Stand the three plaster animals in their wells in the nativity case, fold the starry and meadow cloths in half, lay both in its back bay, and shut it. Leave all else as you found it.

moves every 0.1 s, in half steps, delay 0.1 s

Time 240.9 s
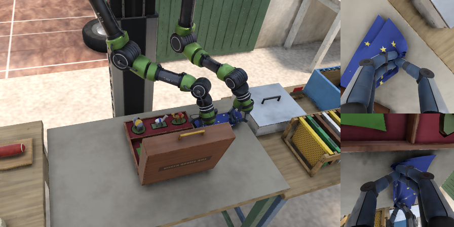C546 R563739464513597522459485590000t500497641i512506645m488506645e469672500 L601738479499600505582504442000t500503641i512492645m488492645e533681553

R495464507498500500500m500495498 L495466503
R497464508i500496499 L495464505503500496500
R495464509498500498500t500503499 L495462505503500496500
R495462509498500498500 L495460505503498496500
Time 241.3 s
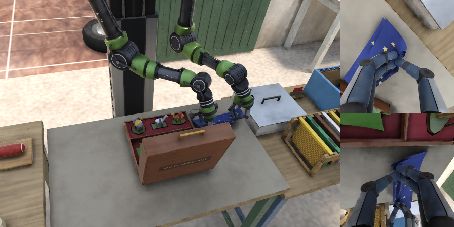C546 R562733465513597521459486590000t500497642i512506645m488506645e467672501 L601733480501600506582502443000t500503641i512492645m488492645e532681554

R495458509496500499500i500495498 L495456505503498496500
R497454508496500499500m500494498 L493454507
R497454508 L493454509501498496500
R497458508498500500500 L495458507
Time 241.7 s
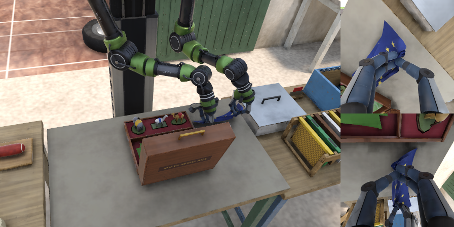C546 R562726467514597519458488590000t500497642i512506645m488506646e466673502 L600725481503600507583501444000t500503641i512492645m488492645e532681555

R499464506t500504499 L495464505
R499474506498500500500 L495472503502500498500
R499484504 L496482501
hold
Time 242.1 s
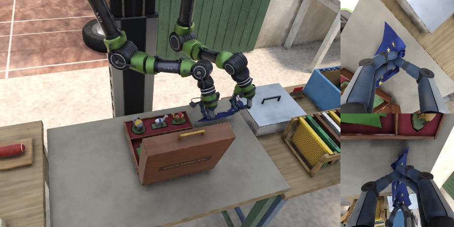C546 R562720468514597518458489590000t500497642i512506645m488506646e466673503 L600720481505600507583500444000t500503641i512492645m488492645e532681555

Rt500504498i500494498m500493497 L498496502
hold
hold
hold
Rt500505498
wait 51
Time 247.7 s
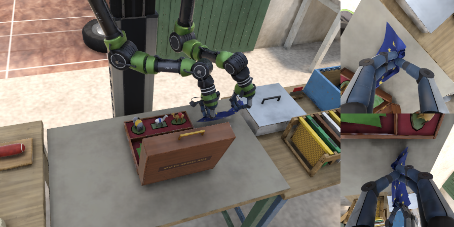C546 R562720468514597518458489590000t500497643i512505646m488506646e466673503 L600719481505600508583500444000t500503641i512492645m488492645e532681555

hold
hold
hold
hold
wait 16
